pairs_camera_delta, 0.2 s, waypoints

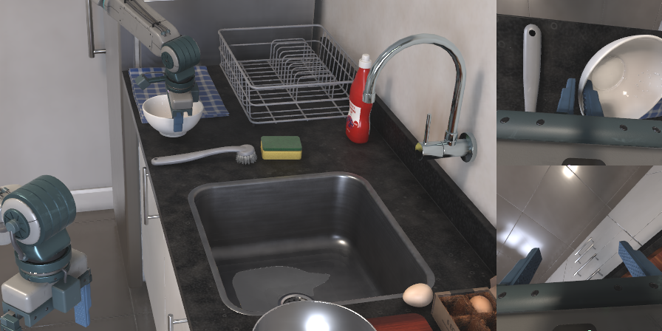R -263 236 1111, -4 87 49, 52 -40 75, 110. L -170 -99 1977, -10 70 70, -22 -70 68, 11. Camera 1847, 4 -87 -49

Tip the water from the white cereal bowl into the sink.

R: position x=+0 y=+0 z=+0 rotation rx=+0.0 ry=+0.0 rz=-0.1 | L: position x=-3 y=+1 z=+2 rotation rx=+0.5 ry=+0.0 rz=+0.1 grip=-11
